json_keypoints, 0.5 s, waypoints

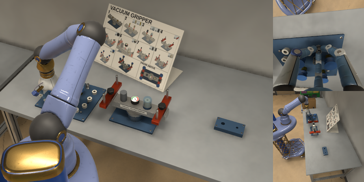R 478 40 38, 0 0 -100, 91 42 0, 12, tips 0 -14 146, 13 7 146, -12 7 147. Base. Camera -682 -165 1145, 72 -10 -68, -13 -99 1
{"arm": {"points": [478.7, 40.3, 158.4, 463.7, 33.0, 38.5, 492.8, 46.6, 38.3], "thumb": [0.0, -13.7, 146.2], "index": [13.0, 7.2, 146.3], "middle": [-11.8, 6.9, 146.8]}, "base": [0.0, 0.0, 0.000]}

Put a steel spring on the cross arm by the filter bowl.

{"arm": {"points": [466.1, 19.4, 243.9, 457.3, 14.3, 123.9, 474.9, 23.7, 123.9], "thumb": [0.0, -5.8, 142.3], "index": [2.5, 1.3, 140.5], "middle": [-1.2, 0.5, 140.8]}}
